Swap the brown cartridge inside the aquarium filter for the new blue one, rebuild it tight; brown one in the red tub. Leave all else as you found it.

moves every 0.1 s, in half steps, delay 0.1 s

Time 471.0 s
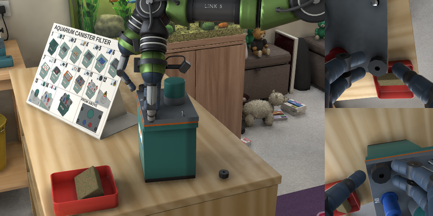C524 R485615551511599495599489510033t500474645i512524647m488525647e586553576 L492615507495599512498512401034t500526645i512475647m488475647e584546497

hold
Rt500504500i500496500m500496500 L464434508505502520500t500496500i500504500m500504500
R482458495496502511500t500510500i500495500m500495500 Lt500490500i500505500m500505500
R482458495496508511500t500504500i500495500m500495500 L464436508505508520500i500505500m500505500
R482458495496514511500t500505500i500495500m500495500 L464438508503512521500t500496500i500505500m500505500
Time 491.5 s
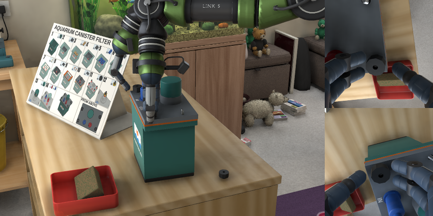C524 R481615551511599495599490509033t500475645i512525647m488526647e583549575 L491616507496599512498512401034t500526645i512475647m488475646e583545497

R472440492t500503501i500496500m500495500 Lt500496500i500504500m500504500
R472440492497502517500t500509501i500495500m500494500 L458430509504502522500t500490500i500505500m500510500
R472440492497506517500t500504500i500495500 L460430508504506522500i500505500m500510500
R473442491496514515500t500506500i500495500m500494500 L462432509504512522500t500496500i500505500m500505500
R472442493494526516500t500504500i500495500m500494500 L464434508503526521500t500497500i500505500m500499500
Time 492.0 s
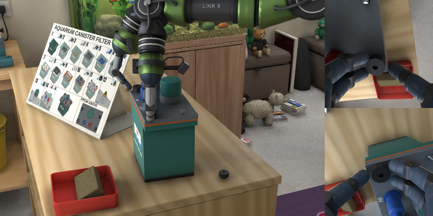C524 R481615551511599495599490508023t500480646i512520647m488520647e583549575 L491616507496599512497512401020t500518645i512479647m488482647e584545497

R472440493494540516500t500504499i500498499m500497499 L466438508502540519500t500493498i500506498m500506498
R473440495493560517500t500513495i500491497m500490496 L469444506502560517500t500485494i500512496m500512496
R472438493493578517500t500516492i500489495m500487494 L471450505502578517500t500485493i500513495m500513495
R472436493490590516500t500514494i500491497m500489496 L476454505501590515500t500485493i500515494m500512495
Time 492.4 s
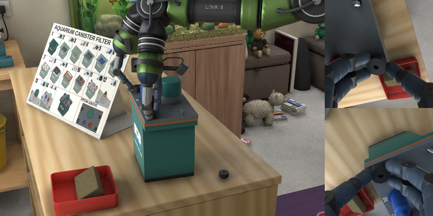C524 R481615551510599492598489484016t500484645i512516646m488517646e583549574 L491616507499599513474512404016t500515645i512480647m488484646e587548496

R470432492491596518500t500514494i500490497m500488496 L478458504500596513500
R469426491489598519500t500517493i500487496m500486495 L479460503499598512500t500487494m500511496
R465422488490598520500t500521490i500485494m500483493 L481464502501598511500t500486494i500515494m500512496
R461416488488596521500t500523489i500483494m500481493 L484464503501594511500t500484492i500517493m500514494
